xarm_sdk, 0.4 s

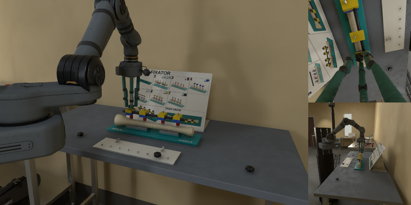R 486 321 979, 0 0 -100, -31 -95 0, 35. Base. Camera 109 -679 1273, 43 87 -26, 90 -44 2
arm.set_servo_cartesian([486.0, 321.4, 979.1, -179.8, -0.2, -18.2])
arm.set_gripper_position(235)
base.move(0.0, 0.0, 0.0)

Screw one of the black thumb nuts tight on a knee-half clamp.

arm.set_servo_cartesian([486.0, 321.8, 979.0, -180.3, -0.2, 2.0])
